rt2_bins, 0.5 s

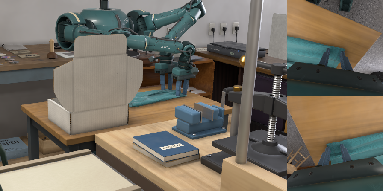R 487 98 18, -10 1 -99, -3 -100 0, 32. L 381 108 19, 10 -1 -100, 3 100 -1, 32. Base. Camera 1850 -1389 561, -71 65 -27, 67 74 4

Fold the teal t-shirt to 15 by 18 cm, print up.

0 128 128 125 128 128 128 180 128 128 127 128 128 128 180 128 128 128
